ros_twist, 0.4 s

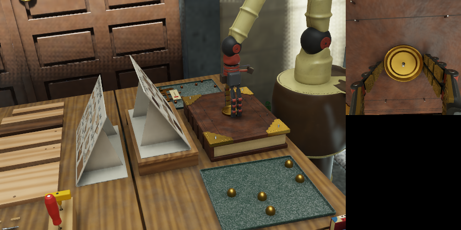R 462 -8 963, 0 0 -100, 21 98 0, 92. Base. Camera 1263 1250 1720, -34 -82 -46, -91 42 -7

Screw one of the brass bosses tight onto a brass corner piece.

twist: {linear: {x: 0.000, y: 0.001, z: -0.002}, angular: {x: 0.00, y: 0.00, z: 0.00}}
gripper: {position: 0.102}
cmd_vel: {linear: {x: 0.000, y: 0.000}, angular: {z: 0.000}}
